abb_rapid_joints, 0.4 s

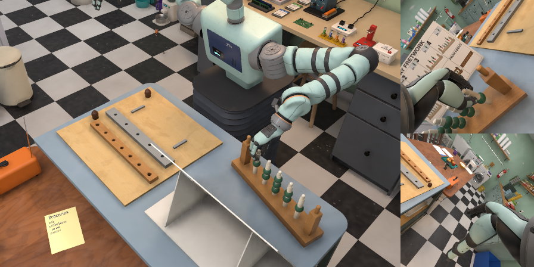R joints 54 139 -19 113 148 -74 40, 411 -375 293, 0 0 -100, 100 0 0, 81, tips 13 -10 103, 18 89 104, 3 90 105. L joints 89 132 -81 125 116 -47 18, 411 450 110, 4 3 -100, -99 16 -3, 13, tips 13 -26 104, 18 -53 106, 3 -52 106. Torso joints 159. Base. Camera 1132 942 993, -50 -53 -69, -75 66 4
T_ROB_R: MoveAbsJ [53.8,138.9,-18.9,113.3,147.9,-73.9,40.3], vmax, fine, tool0;
T_ROB_R: g_MoveTo 80.6;
T_ROB_R: Set_thumb [12.6,-10.3,103.3];
T_ROB_R: Set_index [17.8,89.0,104.3];
T_ROB_R: Set_middle [3.4,89.6,105.3];
T_ROB_L: MoveAbsJ [88.8,132.3,-81.1,125.3,116.1,-47.1,17.6], vmax, fine, tool0;
T_ROB_L: g_MoveTo 13.5;
T_ROB_L: Set_thumb [12.9,-26.4,104.5];
T_ROB_L: Set_index [18.1,-53.2,105.6];
T_ROB_L: Set_middle [3.2,-51.7,105.5];
Set_torso [158.5];
Set_base [0.0,0.0,0.0];

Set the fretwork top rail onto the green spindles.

T_ROB_L: g_MoveTo 29.8;
T_ROB_L: Set_thumb [12.9,-18.4,104.5];
T_ROB_L: Set_index [18.1,-61.2,105.6];
T_ROB_L: Set_middle [3.2,-60.8,105.5];
